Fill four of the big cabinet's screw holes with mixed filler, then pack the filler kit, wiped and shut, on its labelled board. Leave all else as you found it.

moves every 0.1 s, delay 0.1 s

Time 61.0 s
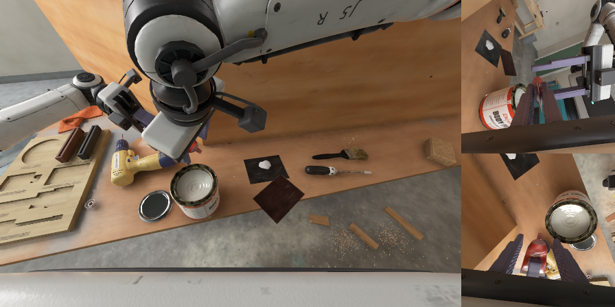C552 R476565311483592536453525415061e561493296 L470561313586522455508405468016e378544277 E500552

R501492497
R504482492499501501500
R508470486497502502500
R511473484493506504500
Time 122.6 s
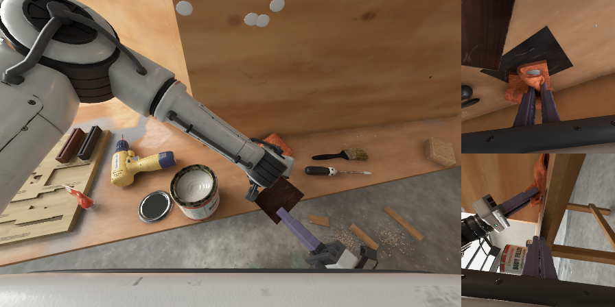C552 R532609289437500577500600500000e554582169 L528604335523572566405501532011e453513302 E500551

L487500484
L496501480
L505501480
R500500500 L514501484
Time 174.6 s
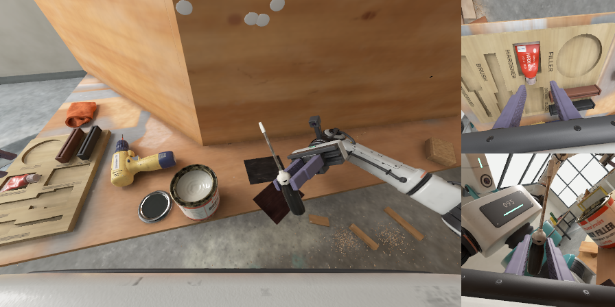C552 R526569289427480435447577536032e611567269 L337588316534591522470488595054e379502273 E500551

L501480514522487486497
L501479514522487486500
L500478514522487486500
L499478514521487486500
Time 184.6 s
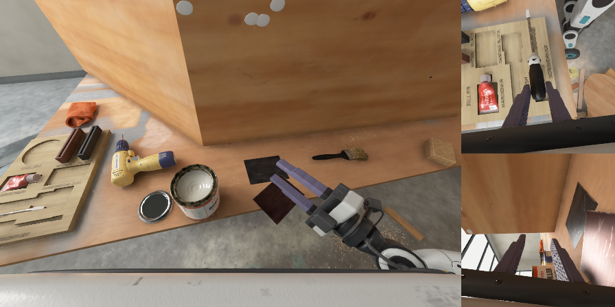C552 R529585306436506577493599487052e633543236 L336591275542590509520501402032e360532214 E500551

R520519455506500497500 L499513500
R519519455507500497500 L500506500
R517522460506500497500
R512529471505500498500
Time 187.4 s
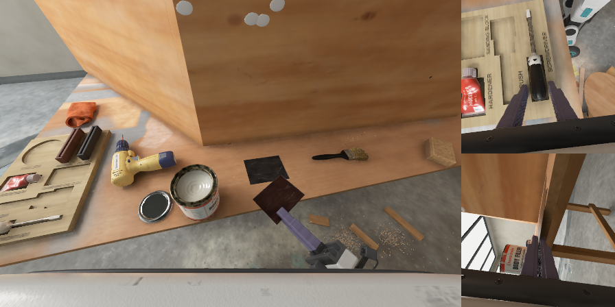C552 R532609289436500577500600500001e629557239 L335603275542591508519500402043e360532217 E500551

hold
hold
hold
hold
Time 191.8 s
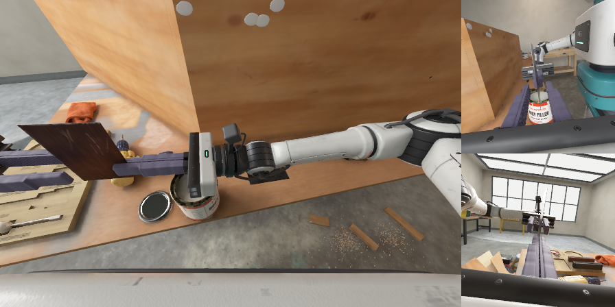C552 R445555291401491487486504599000e585544298 L432551289599509513514496401034e364545205 E500551

L508501501
hold
hold
hold
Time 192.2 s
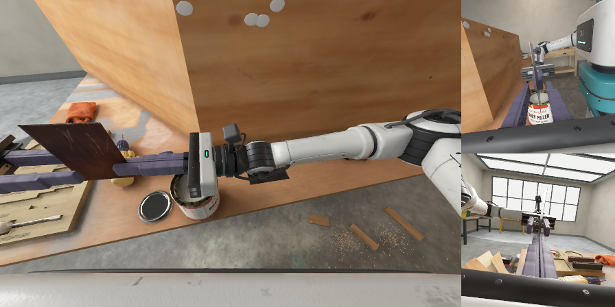C552 R445555291401491487486504599000e585544298 L435551289599509513514496401034e364545205 E500551

L500500500500500500466
hold
hold
hold
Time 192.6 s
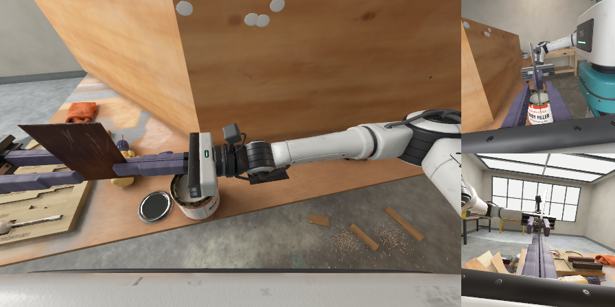C552 R445555291401491487486504599000e585544298 L435551289599509513514496401034e364545205 E500551

hold
hold
hold
hold
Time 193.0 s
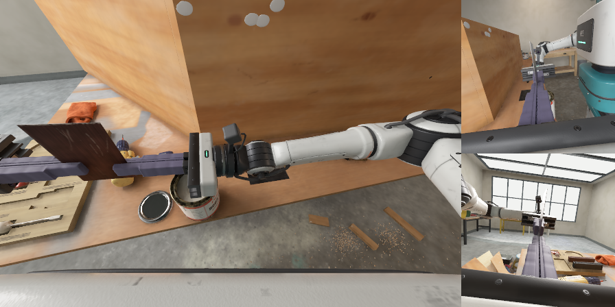C552 R445555291401491486486504599000e585544298 L435551290599509513514496401000e364545205 E500551

hold
hold
R500500500500500500540
R500500500500500500540
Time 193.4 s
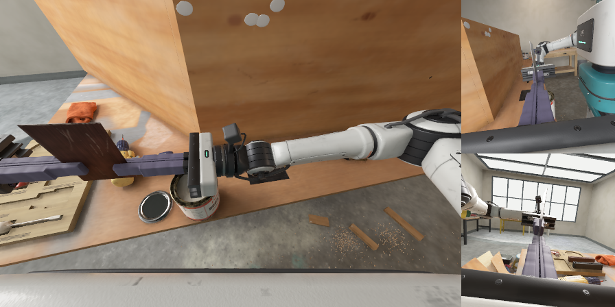C552 R445555291401491486486504599000e585544298 L435551290599509514514496401000e364545205 E500551

R500500500500500500540
R500500500500500500540
R500500500500500500532
hold
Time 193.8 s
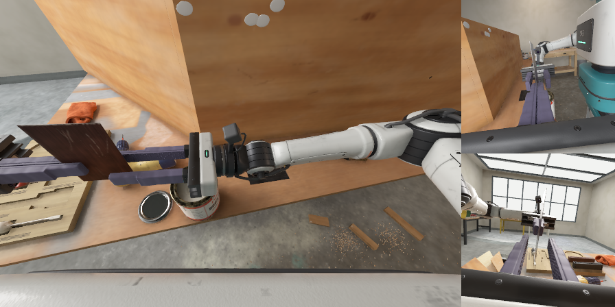C552 R445555291401491486486504599041e585544298 L435551289599509513514496401000e364545205 E500551

hold
hold
hold
hold
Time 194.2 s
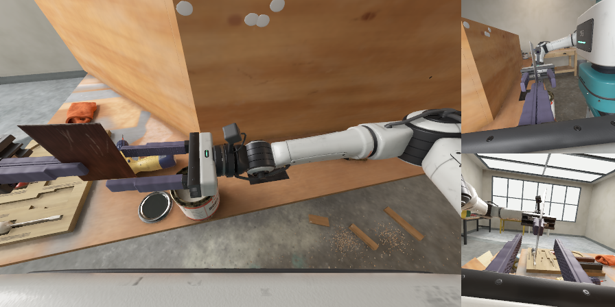C552 R445555291401491486486504599066e585544298 L435551289599509513514496401000e364545205 E500551

hold
hold
R503500500
R507501501
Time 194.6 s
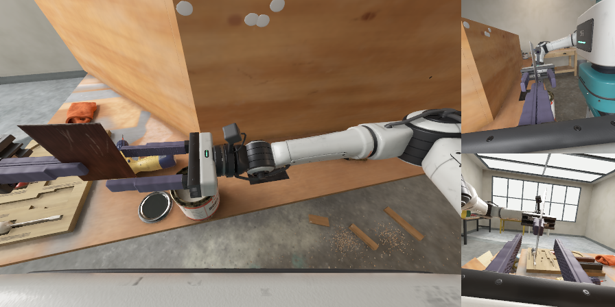C552 R446555291401491486486504599066e585544298 L435551289599509513514496401000e364545205 E500551

R519502504501500499500 L497500503498498501500
R535505509502502497500 L490502508495495503500
R544509517505506493500 L480504516490491507500
R543513525510510487500 L470507524485486511500
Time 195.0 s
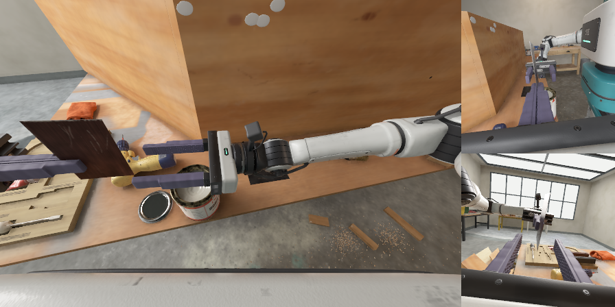C552 R457557294401495489489503599066e593539296 L431552292597513518519491402000e364544205 E500551

R541516531514513482500 L463509529482482513500
R540517534515514480500 L459509531481481514500
R541516534514514480500 L458509530481482514500
R543517533514513479500 L458510530481482514500
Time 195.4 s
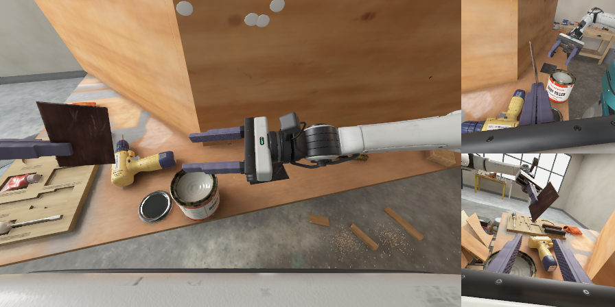C552 R476563308403522511507482598066e609527285 L414555305585540535548472417000e363539206 E500551

R544517530513511477500 L458510529481481515500
R546517528512511476500 L457509528480481515500
R548517527511510475500 L456509527480481514500
R550517526510509474500e499462483 L457509527481481515500
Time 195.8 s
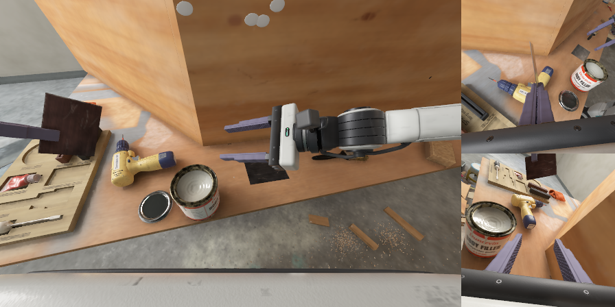C552 R496571321420548534514460590066e616512275 L395560318561568540575465444000e360533217 E500551

R551516523508508474500e499476486 L456509527481481515500
R552516521506507473500e502489490 L456508526480481515500
R552516519504506472500e502497495 L457508525480481515500
R553516517502506472500e501502500 L456507524481481515500
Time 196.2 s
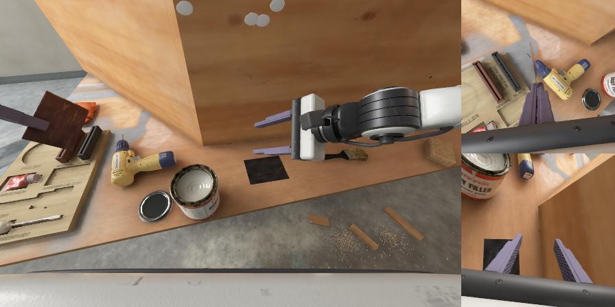C552 R520577331448570549505445584066e617501268 L376563330533590530594472479000e359528236 E500551

R552515514500506473500e499504505 L457507523481482515500e517482555
R550513512498505474500e497506509 L460506521482483515500e523480556
R550513510497505474500e495508512 L465508518484485513500
R550513508495505474500e491506515 L476516512489490510500
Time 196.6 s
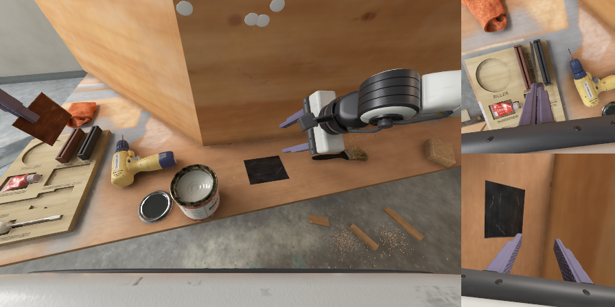C552 R543584336484585551490447584066e617503269 L358566340508599508599491511000e367521261 E500551

R550512506492506474500e486498517 L485520506494494507500
R549511503490507475500e483496518 L492519502
R548510500488507476500e482501520 L498513501
R547509498486508477500e481502521 L500506500
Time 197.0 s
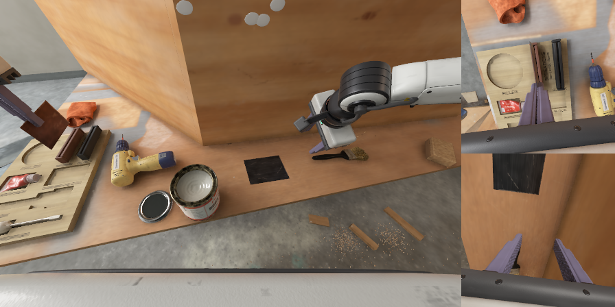C552 R565589338522589539481465592066e613504275 L352574342500600500598500520000e373520272 E500551

R547509497486509478500e480503521 L500501500500500500500
R546508497486508478500e482510521
R540506498488507480500e483512519
R528504498491505486500 L501500500
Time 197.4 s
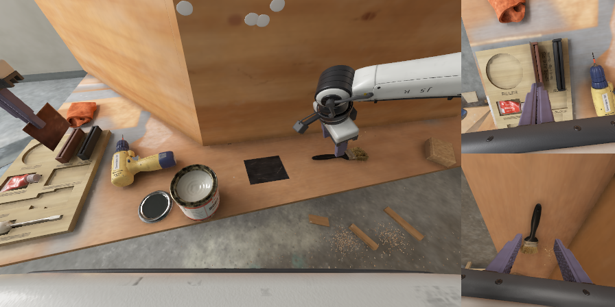C552 R586592337554583515485492599066e605507283 L352575342500600500598500520000e373521271 E500551

R517502499495503491500
R507501499
hold
R500500500500500500500
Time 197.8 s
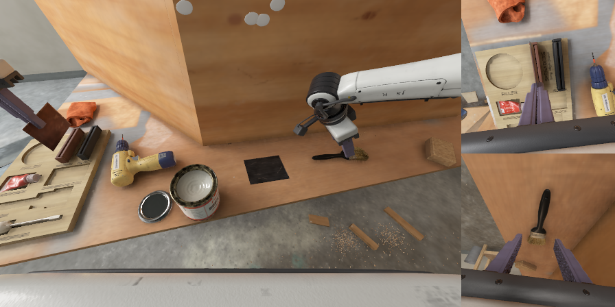C552 R592593336564577507489500599066e601509288 L352575342500600500598500520000e373521271 E500551

hold
hold
R498513500500501500500 L499507498506500502500
R496526500500502499500 L500513495512500503500
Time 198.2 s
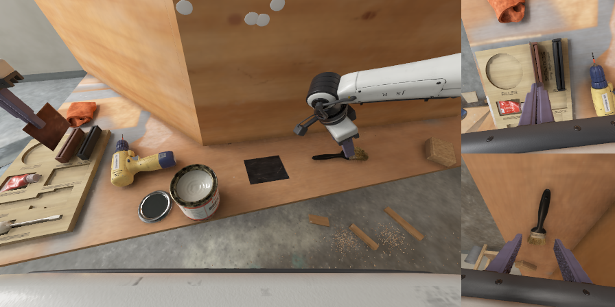C552 R592593336564577507489500599066e601509287 L352575343500600501598500520000e373521271 E500551

R497528500 L500513494509500501500
R499524500e498518506 L501511498
R501518500e503517502 L501509500
R500511500500500501500e502511501 L500509499
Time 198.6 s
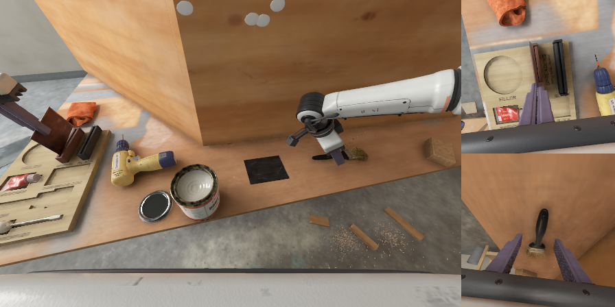C552 R591605336565576506491500600066e599516291 L353581341498599512598500520000e366525260 E500551

Re501504500 L500506496
L501503494
L500502497496500500500
L499504502492500499500
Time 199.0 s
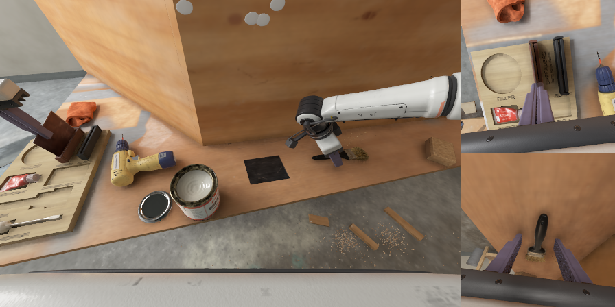C552 R591607336564576506491500600066e599518292 L353583340498599511598500520000e365526258 E500551

L499507503491500498500
L499510503493500499500
L499511503496500500500
L499510502
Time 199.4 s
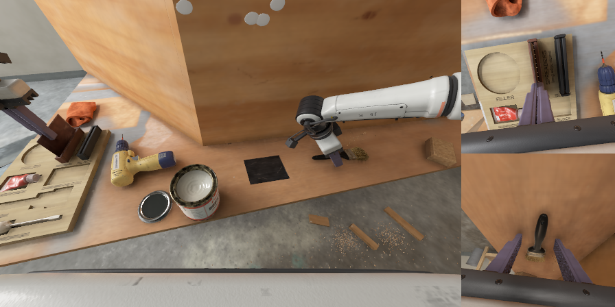C552 R591607336564577506491500600066e599518291 L352586341500600500598500520000e370526268 E500551

L499507501
R500500500 L499506501
hold
hold
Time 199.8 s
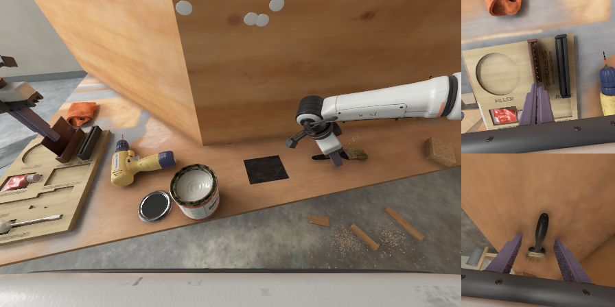C551 R591607336564577506491500600066e599518292 L352588342500600500598500520000e371526270 E500551

hold
hold
R499500501
R498500502
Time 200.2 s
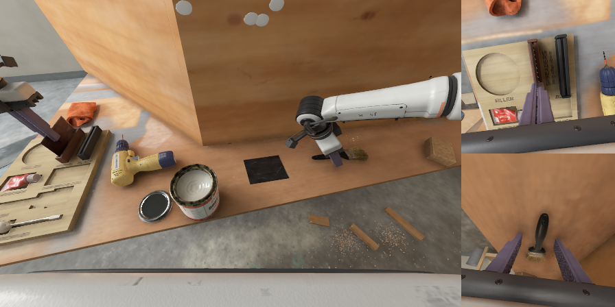C551 R591607336564577506491500600066e599518292 L352588342500600500598500520000e371526270 E500551

hold
hold
hold
R500500500500500500460 L499506501500500500522
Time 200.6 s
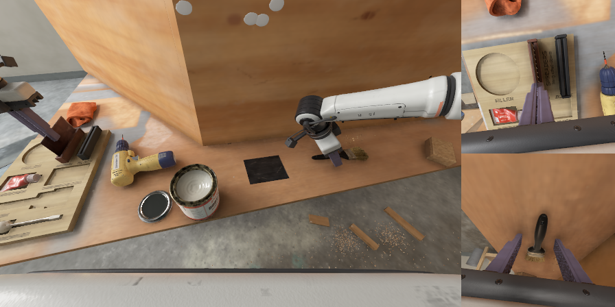C551 R591607337564577506491500600066e599518292 L352588342500600500598500520000e371526270 E500551

R500500500500500500460
R499500501500500500460
R499500501500500500460
R499500501500500500466
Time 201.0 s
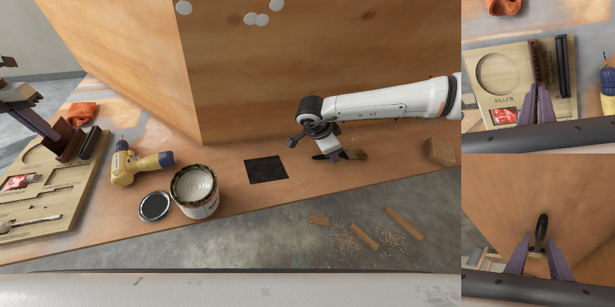C551 R591607337564577506491500600027e599518292 L352589342500600499598500520015e371526270 E500551

hold
hold
hold
L500500500
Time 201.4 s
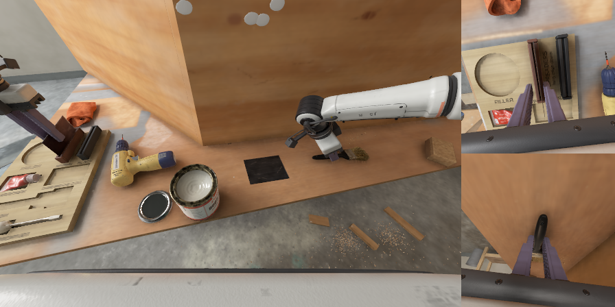C552 R591607337564577506491500600019e599518292 L352589342500600500598500520022e371527270 E500551

hold
hold
hold
L500492500
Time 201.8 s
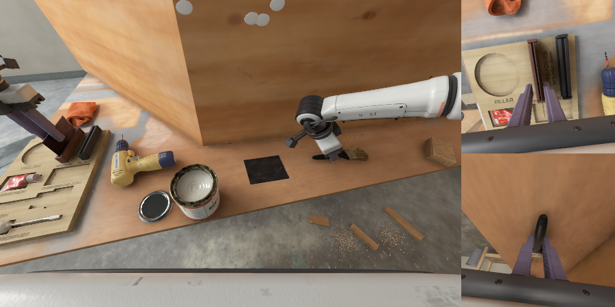C552 R591607337564577506491500600019e599518291 L352589342500600500598500520022e371527269 E500551

L500478500
L500471500
L500474500
L500483500
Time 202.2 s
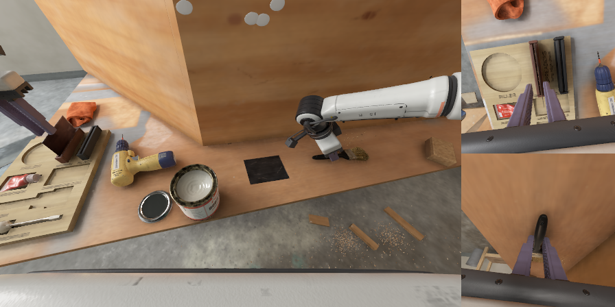C552 R591607337564577506491500600019e599518292 L352580342500600500598500520022e371524270 E500551

L500493500
hold
hold
hold
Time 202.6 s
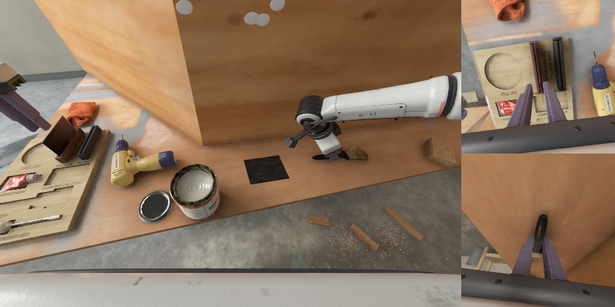C552 R591607337564577506491500600019e599518291 L352577342500600500598500520022e372522271 E500551

hold
hold
R501500499
hold
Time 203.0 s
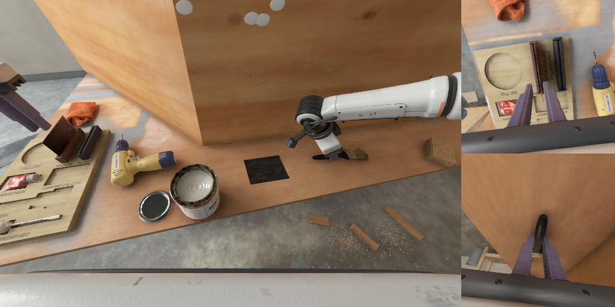C552 R591607337564577506491500600019e599518291 L352577342500600500598500520022e372522271 E500551

hold
hold
L506499498500507500540
R500499500 L514497496501515501540e493498488
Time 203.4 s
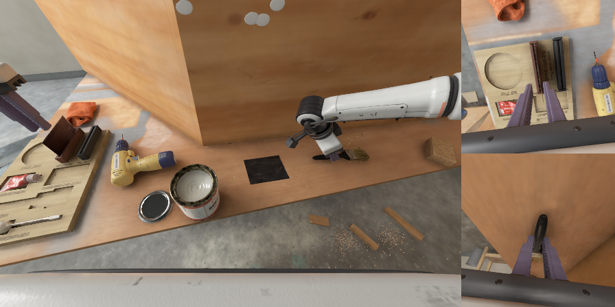C552 R591607336564577506491500600019e600518291 L353577342500600500598500518022e372522271 E500551

R500490500 L524494493502526502540e489497481
R499479499500501500500 L532492489502536502536
R492469497501504502500 L536491488502540502500
R484464494503508504500 L537491488502541502500
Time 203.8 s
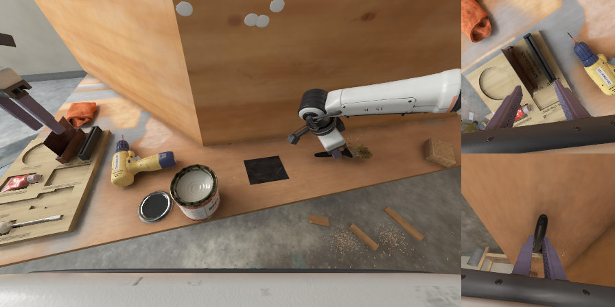C552 R591601336563577505492500600019e600516290 L364574338497600503596504474067e368523263 E500551

R472466490506515508500 L538491488502541502500
R462473485509521511500 L539491488502541503500
R457476484509523512500 L539491488501541504500
R455476484509524513500 L540491487501541504500e499497496
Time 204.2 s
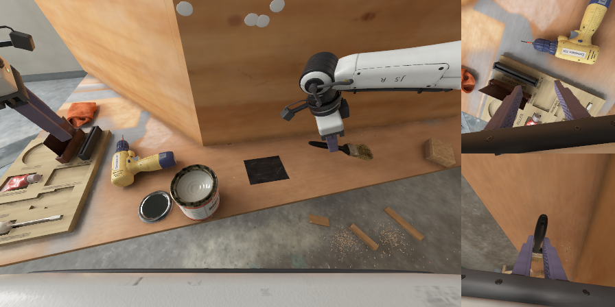C552 R577587331553585500518489598019e600510289 L381570333495599510561510422067e365524257 E500551

R455476484510524514500 L541491487501541504500e499496496
R455476484510524514500 L541490487501541504500e500496499
R454476485509524514500 L541490487501541505500
R454476486509524513500e495485497 L540491488501540506500
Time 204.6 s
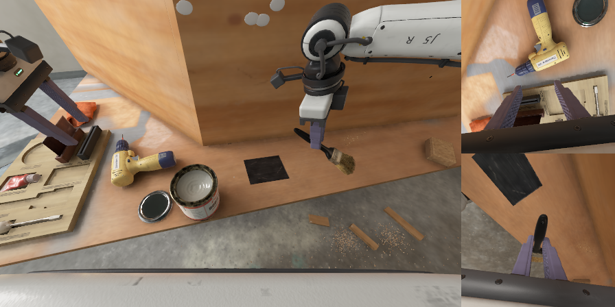C552 R557575324533594498555483582019e599505288 L399566327495599515501515401067e364522256 E500551

R454477487508524513500e493484497 L540491488500540507500
R453479488506525513500 L540491487500540508500
R452483491502526513500 L539491488501540509500
R451487494499526512500 L539491488501539509500
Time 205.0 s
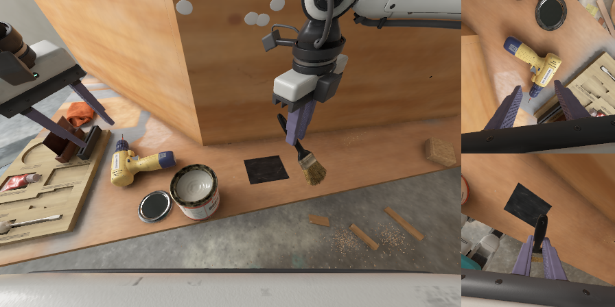C552 R536565318513599499584489553019e596499287 L417561321493598520441512420067e367519260 E500551

R448491497495527512500 L539490488500539510500e513486520
R446494500491528513500 L539490488500539511500e516484522
R446496502489529513500 L539491488500539511500e519485523
R445496502489529513500 L539491488500539511500e522485524
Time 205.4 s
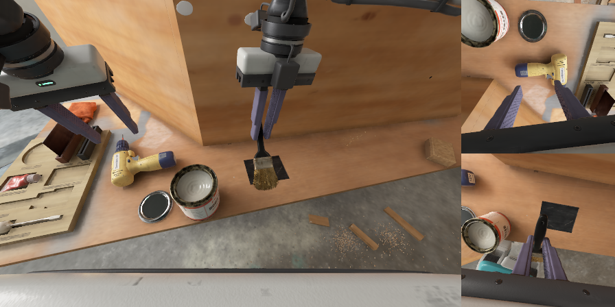C552 R512562317492599488599509512019e586498292 L435557315491596526405499469067e373513269 E500551

R444495503489529513500 L540491488499539512500e526480524
R445496504488529514500 L540491488500539513500e529473520
R446496504489528514500 L540490488500538513500e531474518
R449496505490527512500 L538490488500535512500e530472512
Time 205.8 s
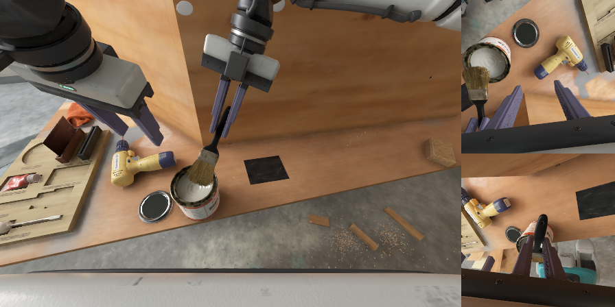C552 R487560319466592480590526465019e577501296 L453553310489594532407479529067e385504280 E500551

R461496504492520509500 L529494491499527509500e523478507
R475498503495513507500 L518496494499518505500e515489505
R488500502497507504500 L509498498500509502500
hold
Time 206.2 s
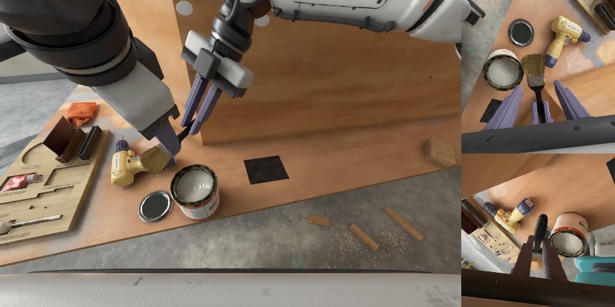C552 R472558320450584482574531440019e573504298 L464550306489593536427468560067e396495284 E500551

L500500500
hold
L500502500
L498511504
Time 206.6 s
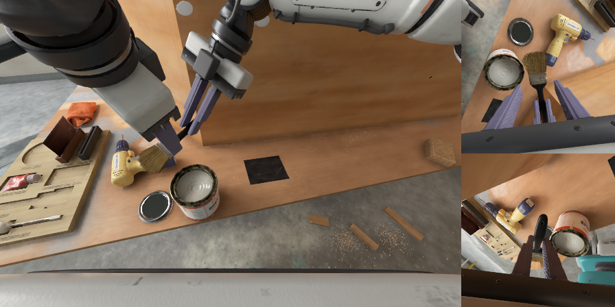C552 R472559320449584482573531439019e573504299 L464550306490593536427468560067e396495284 E500551

L496520508499500500500
L495523509
L497521508
R500499500 L498515505
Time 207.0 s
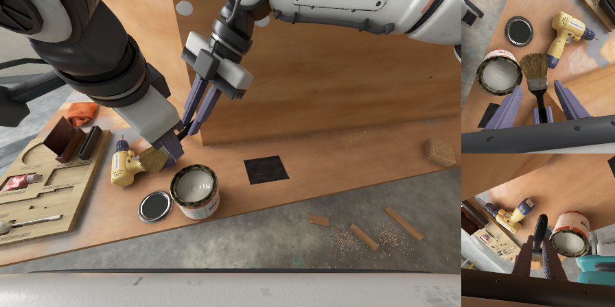C552 R472559320449584482573531439019e573504298 L463559309490593535427469561067e395499286 E500551

L499510503
hold
hold
L500500500
